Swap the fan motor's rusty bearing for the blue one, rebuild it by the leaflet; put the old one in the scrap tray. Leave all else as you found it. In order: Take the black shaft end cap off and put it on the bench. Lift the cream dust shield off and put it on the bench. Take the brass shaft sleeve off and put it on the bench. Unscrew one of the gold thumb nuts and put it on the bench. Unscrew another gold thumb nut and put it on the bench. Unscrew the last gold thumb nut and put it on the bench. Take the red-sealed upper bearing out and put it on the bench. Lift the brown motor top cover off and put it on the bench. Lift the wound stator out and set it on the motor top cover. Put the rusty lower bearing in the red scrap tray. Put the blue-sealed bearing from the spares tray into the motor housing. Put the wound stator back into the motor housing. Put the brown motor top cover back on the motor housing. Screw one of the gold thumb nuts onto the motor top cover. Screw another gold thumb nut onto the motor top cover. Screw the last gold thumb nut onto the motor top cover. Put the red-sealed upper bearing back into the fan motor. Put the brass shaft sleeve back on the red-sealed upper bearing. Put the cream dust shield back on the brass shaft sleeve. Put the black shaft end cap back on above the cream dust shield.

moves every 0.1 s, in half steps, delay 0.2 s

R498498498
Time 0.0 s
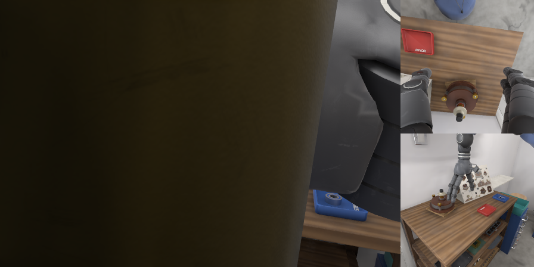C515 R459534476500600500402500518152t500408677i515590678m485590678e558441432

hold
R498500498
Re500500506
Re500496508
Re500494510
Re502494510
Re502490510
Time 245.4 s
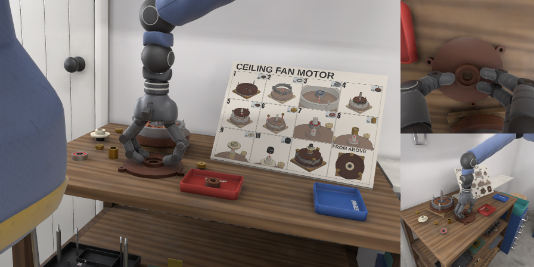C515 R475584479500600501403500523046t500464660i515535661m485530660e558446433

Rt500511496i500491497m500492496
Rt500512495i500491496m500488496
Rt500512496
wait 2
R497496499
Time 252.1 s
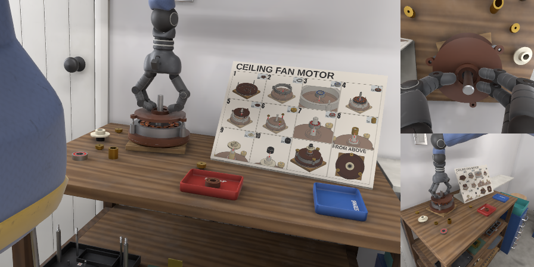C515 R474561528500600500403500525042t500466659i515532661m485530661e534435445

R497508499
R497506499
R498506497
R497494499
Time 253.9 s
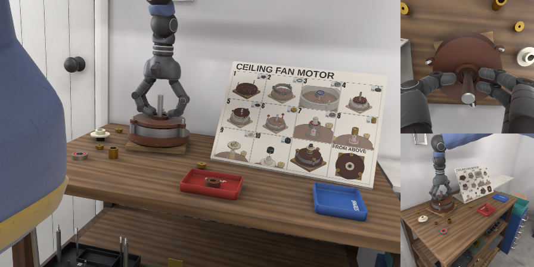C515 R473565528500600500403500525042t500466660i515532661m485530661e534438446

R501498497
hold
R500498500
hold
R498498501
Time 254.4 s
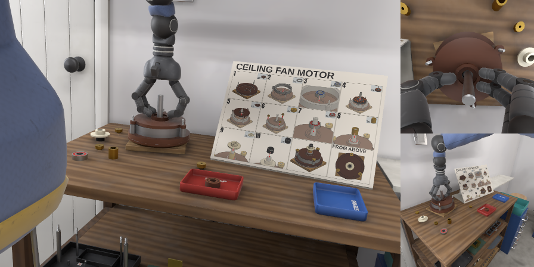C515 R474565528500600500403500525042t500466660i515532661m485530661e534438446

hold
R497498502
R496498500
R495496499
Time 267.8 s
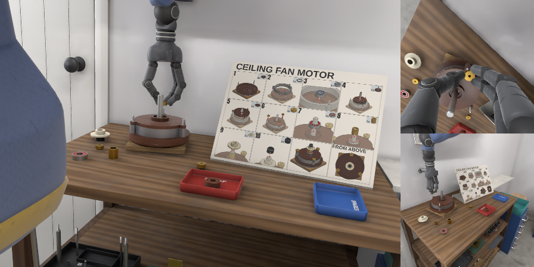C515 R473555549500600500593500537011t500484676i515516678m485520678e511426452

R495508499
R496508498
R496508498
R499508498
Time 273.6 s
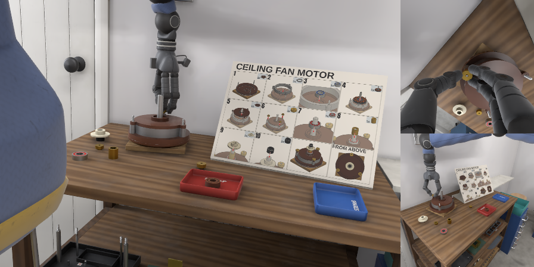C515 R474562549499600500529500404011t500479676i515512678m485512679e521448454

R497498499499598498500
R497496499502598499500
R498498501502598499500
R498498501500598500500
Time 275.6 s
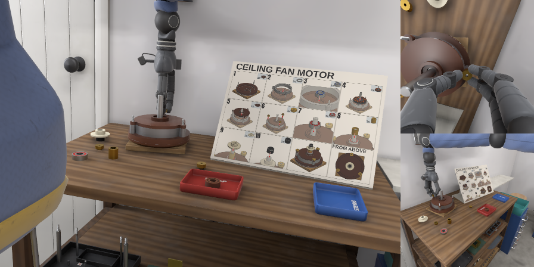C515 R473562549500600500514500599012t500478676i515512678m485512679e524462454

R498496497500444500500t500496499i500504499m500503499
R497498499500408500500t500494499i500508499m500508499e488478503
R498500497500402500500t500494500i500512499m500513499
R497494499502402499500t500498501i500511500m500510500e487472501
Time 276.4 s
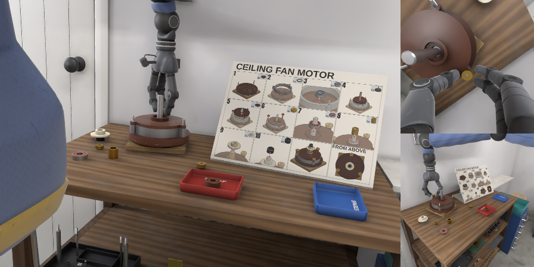C515 R473562549500600500439500579031t500472677i515526678m485525678e522452454

R497496499500398500500
R498498497500398500500e478470502
R496496498500398500500
R498496497500398500500
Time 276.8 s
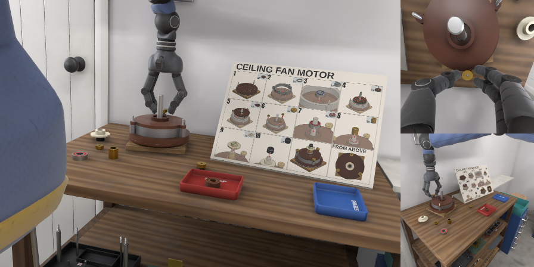C515 R474562549500600500400500504028t500474677i515525678m485525678e518442454

R499496498500396500500
R499496498502396499500e472468500
R497496499502394499500
R496496498500394500500
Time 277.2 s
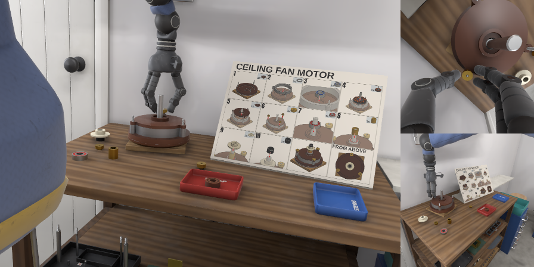C515 R474562549500600500421500439028t500474677i515525678m485525678e515437453

R496496498500392500500e463468501
R499496498500390500500
R499496498500390500500
R497498499501392502500e461472500
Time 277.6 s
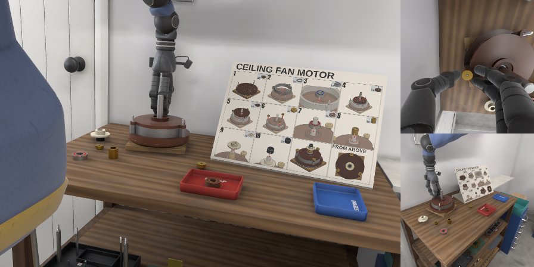C515 R474562549500600500502500400028t500474677i515525678m485525678e506425452

R497496499501398502500
R498496497500402500500e480494502
R498496497500404500500t500501500m500499500e496508505
R499498498500406500500t500505500i500495500m500495500e500512504
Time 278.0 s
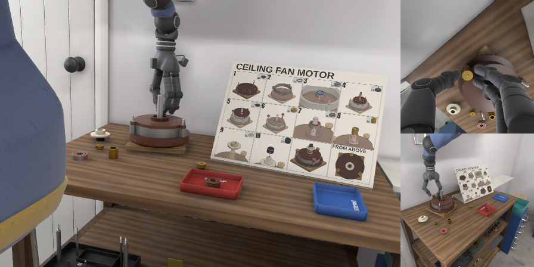C515 R473562549500600500573500432028t500474677i515525678m485525678e500418452

R499498498500408500500t500505500e498510504
R496498498500406500500t500505500i500495500m500495500e498510504
R496496498500408500500t500500499i500495500m500495500e500512504
R499498498500408500500t500500499i500495500m500495500e499512505
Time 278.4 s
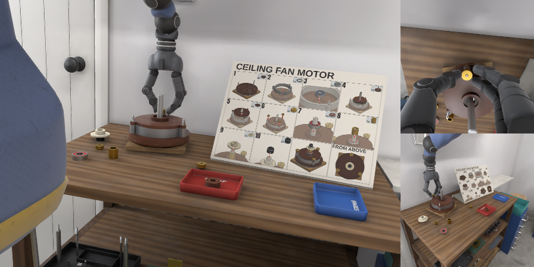C515 R473562549500600499599500488021t500477677i515521678m485521678e500419452

R500498500500438500500i500495500m500495500
Ri500495500m500495500
Ri500495500m500495500
R496496498500500500500i500495500m500499500
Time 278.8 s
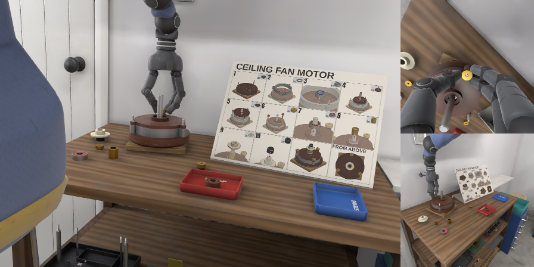C515 R473562549500600500591500541016t500477676i515515678m485515678e499418452

Rt500502499i500499499m500498499
R496498498500502500500t500507498i500496498m500495498
R496498498500538500500t500509497i500494497m500492497
R496498498500584500500
R499498498502610499500t500508498i500492497m500491497
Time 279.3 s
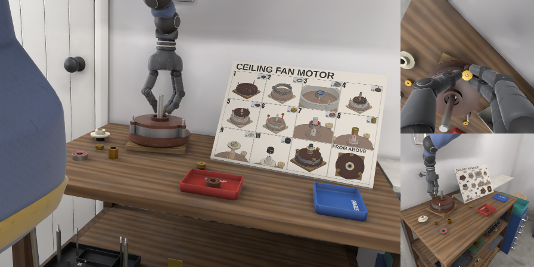C515 R473562549500600499595500530012t500479676i515513678m485514678e500419452

R499498498500614500500t500509497m500490496
R497498499500612500500t500510496i500491496
R497498499500608500500t500511496i500491496m500490496
R497498499500608500500
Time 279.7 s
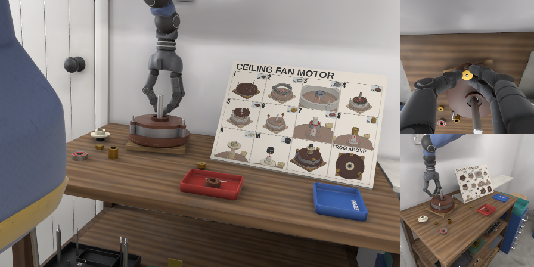C515 R473562549500600500586500449011t500479676i515513678m485513678e510428453

R497498499500608500500
R497498499499604498500
R497498499499604498500
R497498499500604500500
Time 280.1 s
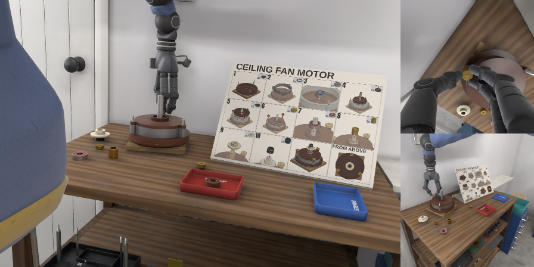C515 R474562549500600500522500402011t500479676i515513678m485513678e516437453

R497498499500602500500
R497498499500602500500e504540507
R497498499500602500500
R497496499500602500500
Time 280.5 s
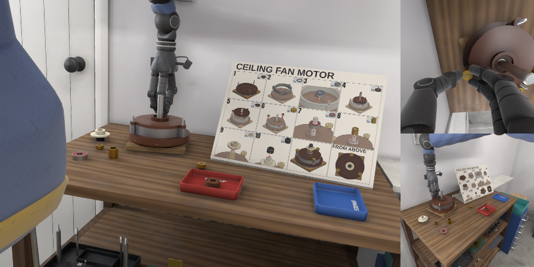C515 R474562549500600500454500411011t500479676i515513678m485513678e520444454

R497498499499600498500
R497498499499600498500
R497498499500598500500e499528503
R499498498502598499500
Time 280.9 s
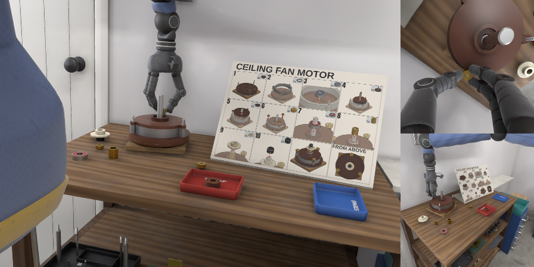C515 R474562549500600500405500468011t500479676i515512677m485513678e522452454

R499496498500596500500
R499498498500598500500
R497498499500598500500
R499498498500594500500e493520504
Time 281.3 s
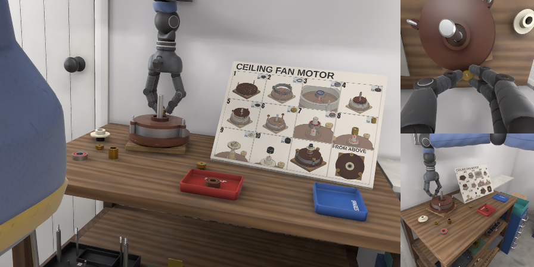C515 R474562549500600500409500542011t500479676i515513678m485513678e524458454

R499498498500594500500
R497496499500594500500e493510504
R497496499500594500500e490498503
R499498498499594498500t500506498i500495498m500494498e489502504
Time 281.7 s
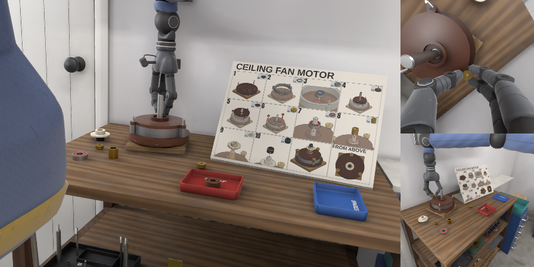C515 R474562549500600500460500592011t500479676i515512677m485513678e524462454

R499496498500594500500t500501500i500499500m500499500e493506504
R497496499500584500500t500499500i500501500m500501500e490494503
R498498497500518500500t500498500i500503500m500503500e489480502
R496498498502444499500t500497499i500504500m500504500
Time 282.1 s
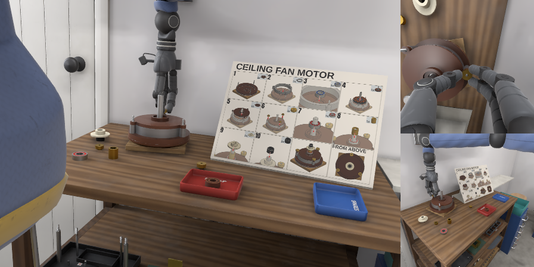C515 R473562549500600500537500593013t500477677i515513678m485513678e524461454

R497494499502410499500t500494500i500508500m500509500
R496498498500404500500t500494500i500509500m500509500
R499496498500402500500t500498500e484478505
R498498497500402500500t500502500
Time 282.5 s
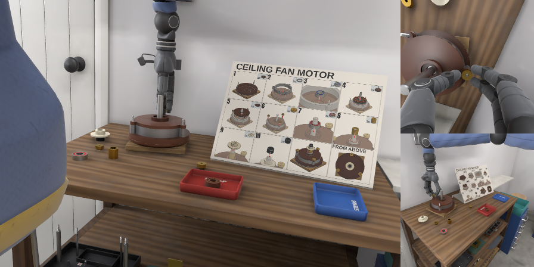C515 R474562549500600500482500598026t500472676i515520678m485521678e523455454

R496496498500402500500e481474504
R497496499500400500500
R497496499500398500500
R499496498500398500500e480474502
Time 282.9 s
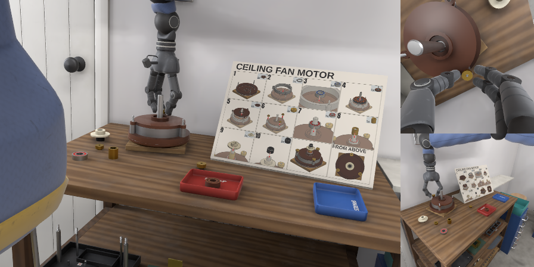C515 R474562549500600500419500559028t500474676i515524678m485524678e521448454

R498498497500398500500
R496496498502398499500e476470503
R497496499502398499500
R499494498500398500500e473470502
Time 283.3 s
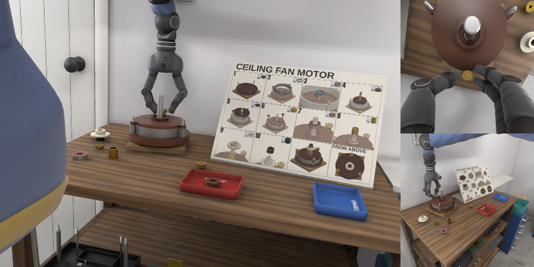C515 R474562549500600500400500494028t500474676i515524678m485524678e519443454

R499498498500396500500
R497496499500394500500e468466501
R496496498500392500500
R496496498500392500500
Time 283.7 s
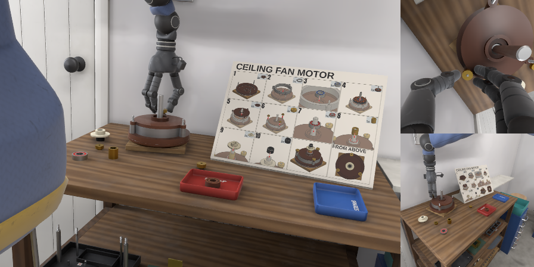C515 R474562549500600500443500418028t500474676i515524678m485524678e512432453

R499498498500392500500e462470499
R499496498500392500500
R496496498500394500500
R499496498501398502500
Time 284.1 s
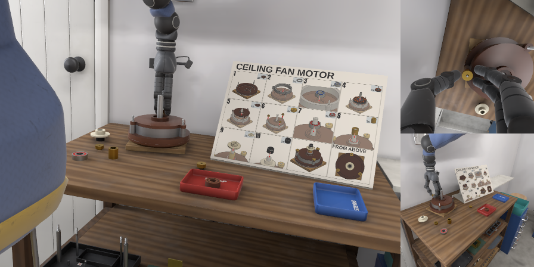C515 R473562549500600499523499403028t500474676i515524678m485524678e504423452

R499496498501402502500e481490500
R499496498503404501500m500499499e490500503
R498498497500406500500t500504500i500496500m500494499e497512507
R497498499500406500500m500495500e501514506
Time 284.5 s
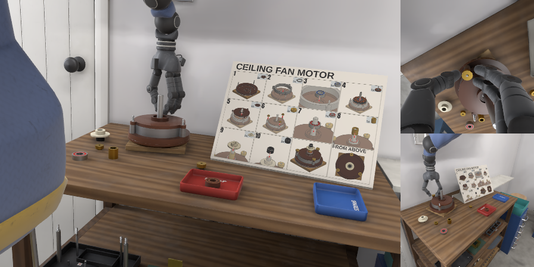C515 R473562549500600500579500438028t500474676i515524678m485524678e500419452

R497498499500406500500t500504500i500496500e500512504
R498496497500406500500t500504500i500496500m500496500e498510504
R498496497500410500500t500499500i500496500m500495500e498510504
R499496498500440500500i500496500m500495500
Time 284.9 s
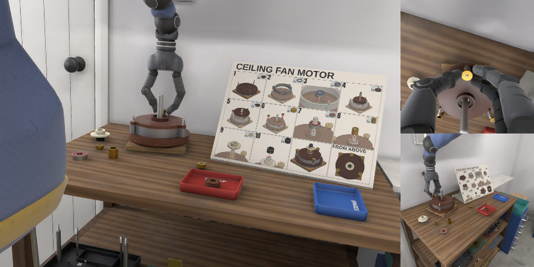C515 R473562549500600500600500506021t500477677i515520678m485519678e500419452

R499498498500478500500i500496500m500495500
R497498499i500496500m500495500
Ri500496500m500495500
R496498498500504500500i500495500m500501500
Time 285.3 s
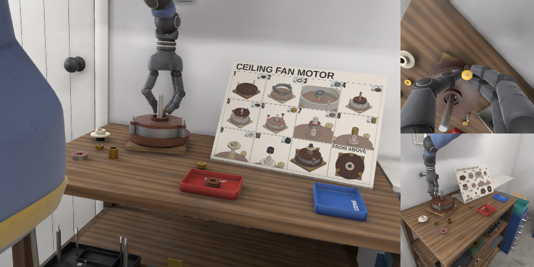C515 R474562549500600500591500541016t500476676i515516678m485514678e499418451

R496498498502540499500i500495500
R495498499502584499500t500504499i500498499m500496498
R496498498500606500500t500508497i500495497m500490497
R498498497498614501500t500513496i500492496m500486496
